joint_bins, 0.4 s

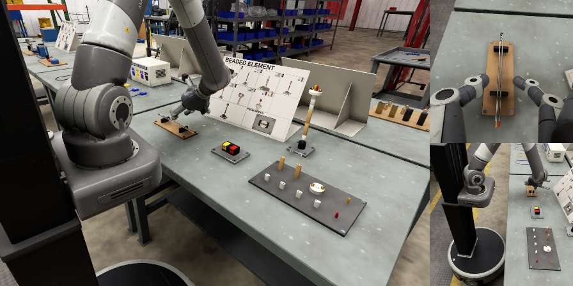R joints -32 29 -21 126 61 65 -75, 467 295 85, -7 70 -71, 99 10 0, 43, tips 0 -34 176, 30 125 157, 0 32 178, -30 125 157. Torso joints 710. Camera -52 -535 504, 56 66 -50, 77 -64 2

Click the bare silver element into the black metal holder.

125 135 134 132 152 118 116 50 128 132 127 128 127 129 128 122 127 128 127 129 128
